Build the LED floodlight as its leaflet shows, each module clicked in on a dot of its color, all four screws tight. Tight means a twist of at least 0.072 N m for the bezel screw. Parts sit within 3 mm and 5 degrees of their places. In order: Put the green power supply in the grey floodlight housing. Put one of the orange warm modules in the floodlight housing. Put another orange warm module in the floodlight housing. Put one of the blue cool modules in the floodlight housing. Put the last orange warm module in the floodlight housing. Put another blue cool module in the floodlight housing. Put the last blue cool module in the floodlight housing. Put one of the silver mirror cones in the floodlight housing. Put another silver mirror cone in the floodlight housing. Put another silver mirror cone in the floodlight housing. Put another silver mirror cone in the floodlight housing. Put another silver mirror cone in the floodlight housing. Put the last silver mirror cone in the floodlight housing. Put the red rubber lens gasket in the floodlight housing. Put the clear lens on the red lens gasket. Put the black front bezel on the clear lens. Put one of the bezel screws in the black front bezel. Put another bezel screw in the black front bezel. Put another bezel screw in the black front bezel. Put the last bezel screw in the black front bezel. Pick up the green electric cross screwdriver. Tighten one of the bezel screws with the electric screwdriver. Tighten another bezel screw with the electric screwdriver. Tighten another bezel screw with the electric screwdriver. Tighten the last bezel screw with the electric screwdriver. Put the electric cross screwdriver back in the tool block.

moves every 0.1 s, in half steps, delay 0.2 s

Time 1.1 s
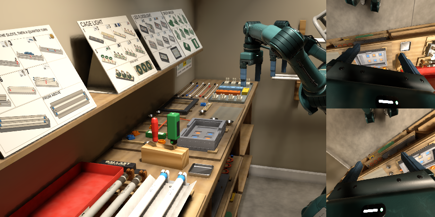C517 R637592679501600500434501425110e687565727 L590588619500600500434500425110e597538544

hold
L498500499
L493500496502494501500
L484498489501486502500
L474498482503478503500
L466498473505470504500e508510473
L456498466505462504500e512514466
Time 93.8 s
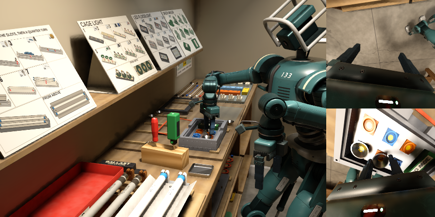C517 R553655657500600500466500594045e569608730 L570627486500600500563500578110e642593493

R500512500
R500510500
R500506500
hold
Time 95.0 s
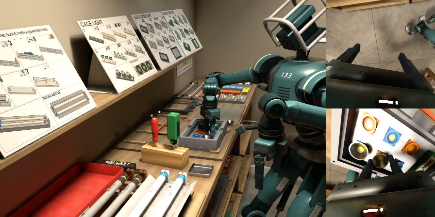C517 R553657657500600500466500594045e569610730 L570627486500600500563500578110e642593493

hold
R500498500
R500490500
R498482501
R494478507499500502500
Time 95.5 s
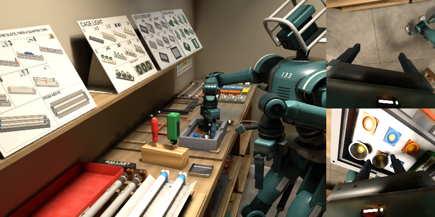C517 R553657657500600500466500594055e569610730 L570627486500600500563500578110e642593493

R486478519500500506500
R467480540500498515500
R448480564500498521500
R434476583500498527500
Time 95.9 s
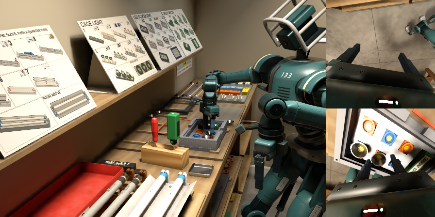C517 R552653658497600500466499594055e570607732 L570627486500600500563500578110e642593493

R424474594501496532509
R423478600501496534500
R426486603501496534500
R431494607502494536500
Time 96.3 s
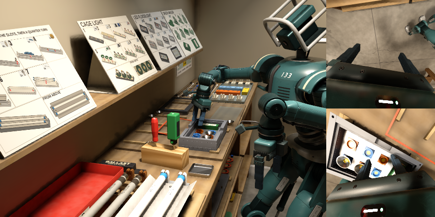C517 R538648675478598499464493593061e581602744 L570627486500600500563500578110e642593493

R435504608504494537500
R437512609502494536500
R437516609501494534500
R438520605499494525500
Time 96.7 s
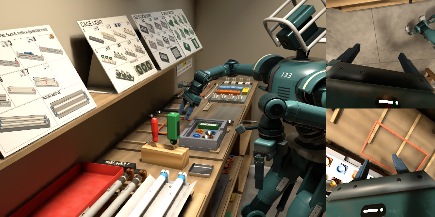C517 R522646698454589499464483592064e598597755 L570627486500600500563500578110e642593493

R435522600494494513500
R432524597488496499500
R431524592484496489500
R431522586486496485500
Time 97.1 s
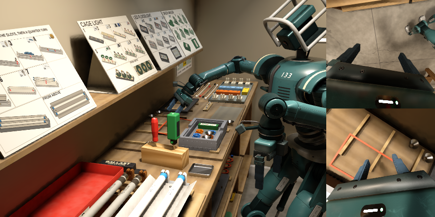C517 R507651721439579495463478590064e607593758 L571627486500600500563500578110e642593493

R434522581488498484500e434526470
R442520570487498486500
R450516558489498488500
R465516540492498491500
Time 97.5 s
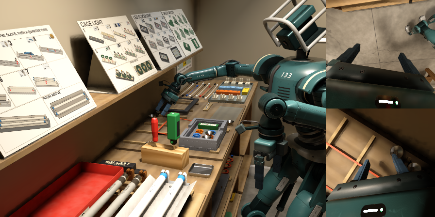C517 R492655741447583485460491591064e596599754 L570627486500600500563500578110e642593493

R479516523495498494500
R489510507
hold
hold
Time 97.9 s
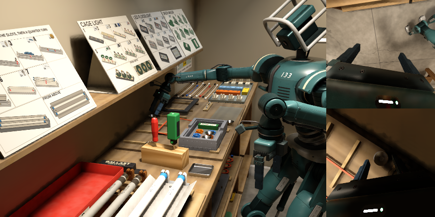C517 R484659751453585478458499591064e583603746 L570627486500600500563500578110e642593493

hold
hold
R495508494498500499500
R492516491
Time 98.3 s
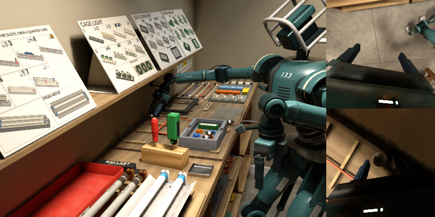C517 R484659751453585479458499591064e583603745 L570627486500600500563500578110e642593493

R494522492
R499522498501500498460
R500512500500500500460
R500504500500500500460
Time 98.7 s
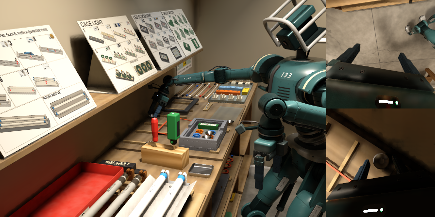C517 R483663749453586478458500591063e581605744 L570627486500600500563500578110e642593493

R500500500500500500460
R500500500500500500490
R500500500500500500490
R502500499500500500490
R507494492500502500500
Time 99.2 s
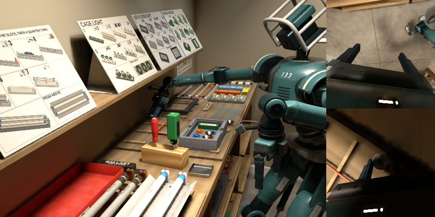C517 R483664749453586478458500591044e581605743 L570627486500600500563500578110e642593493

R514488481501504502500
R526484460503510505500
R540482443502514507500
R553480426502516507500
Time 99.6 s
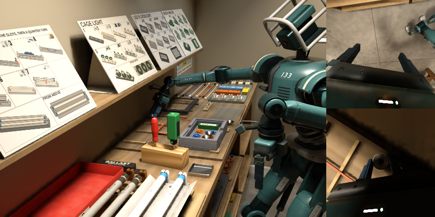C517 R484662747452585479459500591044e584604746 L570627486500600500563500578110e642593493

R560478411502518509500
R562474404501520511500
R560470401502522509500
R557470404496524486500
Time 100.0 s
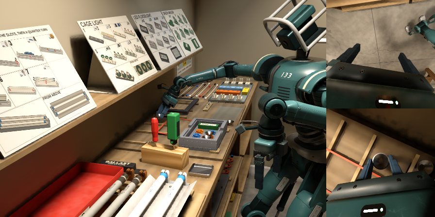C517 R495658732445583488471495596044e598598755 L570627486500600500563500578110e642593493

R551472411487526461500
R548472414483526445500
R547468412483524439500e420506460
R549464410484524441500
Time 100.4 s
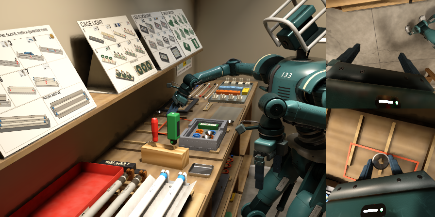C517 R508652712452587495489499599044e598597755 L571627486500600500563500578110e642593493

R552466407486524448500
R552474403497524480500
R550480400513524520500
R554486401521524542500
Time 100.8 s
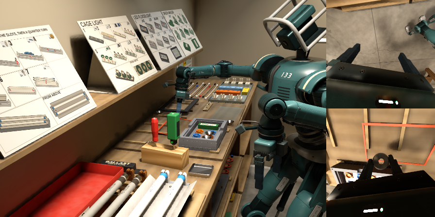C517 R519645694490599490510511599044e583598746 L570627486500600500563500578110e642593493

R555492404522524546500
R547504418519522541500
R536514435515518534500
R525530459508512521500
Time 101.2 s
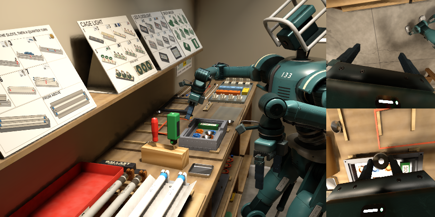C517 R531642673466594507526502597044e575600739 L571627486500600500563500578110e642593493

R513548479
R505552491
R502542499
R502524501e502502501
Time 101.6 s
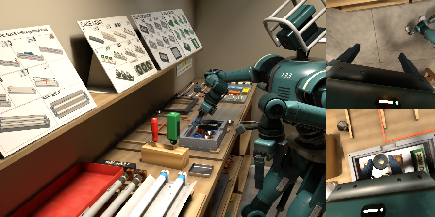C517 R537648663451585518535500594044e567606729 L570627486500600500563500578110e642593493

hold
hold
hold
hold
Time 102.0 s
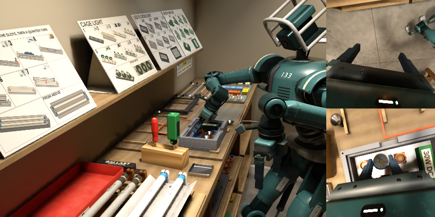C517 R537654662451586517534500594044e567608728 L570627486500600500563500578110e642593493

R501504498
R501508498
R501512498
R501512498
R500512500
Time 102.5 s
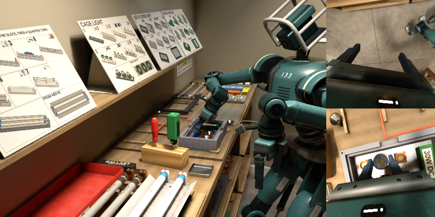C517 R537655662452586517534500594044e567608728 L570627486500600500563500578110e642593493

R500510500
hold
hold
R500500500500500500500
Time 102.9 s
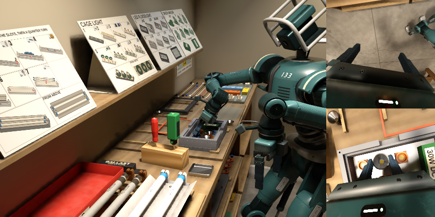C517 R537657662451586517535501594044e568609728 L571627486500600500563500578110e642593493

hold
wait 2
R500500500500500500514
R500500500500500500507
hold
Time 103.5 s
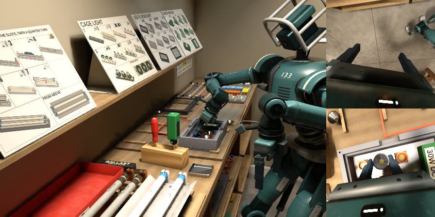C517 R537657662451585518535501594044e567609728 L570627486500600500563500578110e642593493

hold
hold
R500494500
R500486500
R500478500
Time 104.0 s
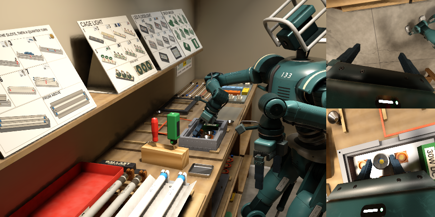C517 R537657662451585518535501594051e567609728 L570627486500600500563500578110e642593493

R499470502
R495460517500506500500
R486454540499514502500
R472468573497524503500
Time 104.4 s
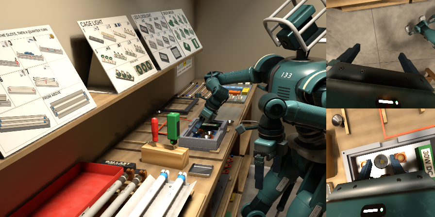C517 R537652662451585517534501594051e567608728 L570627486500600500563500578110e642593493

R459490603495534503513
R455504618496540505500
R454508620496542507500
R454510620497542512500e552484544
